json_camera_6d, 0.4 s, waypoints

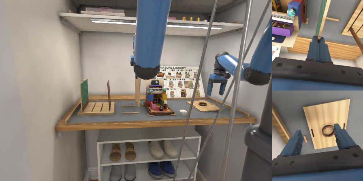R 509 17 922, -4 95 30, -99 1 -15, 76. L 10 -89 887, -6 88 46, -99 1 -14, 4. Base. Camera 328, 2 -98 -22
{"right": {"position": [0.509, 0.017, 0.922], "rotation": [0.151, 0.301, -0.942, -0.988, 0.012, -0.155], "gripper": 0.076}, "left": {"position": [0.010, -0.089, 0.887], "rotation": [0.124, 0.467, -0.875, -0.991, 0.005, -0.137], "gripper": 0.004}, "base": [0.000, 0.000, 0.000]}

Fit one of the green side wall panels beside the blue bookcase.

{"right": {"position": [0.509, 0.017, 0.922], "rotation": [0.151, 0.302, -0.941, -0.988, 0.012, -0.155], "gripper": 0.075}, "left": {"position": [0.051, -0.081, 0.869], "rotation": [0.124, 0.465, -0.876, -0.991, 0.007, -0.136], "gripper": 0.002}, "base": [0.000, 0.000, 0.000]}
